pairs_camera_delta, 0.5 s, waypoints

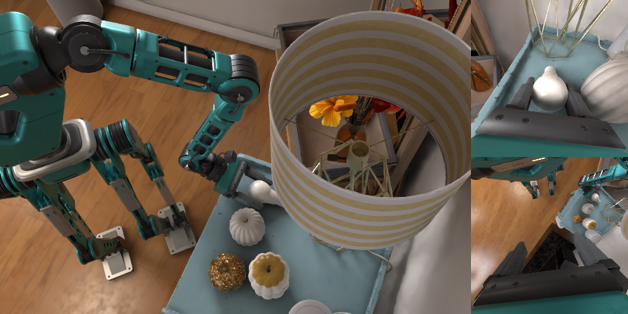R -376 -26 563, 11 44 89, 93 -36 7, 94. L 71 97 1180, 87 47 14, -39 84 -37, 59. Camera 1809, -10 -44 -89

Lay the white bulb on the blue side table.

R: position x=+0 y=+0 z=+0 | L: position x=+0 y=+1 z=+1 rotation rx=+0.1 ry=-0.2 rz=+0.1 grip=+16
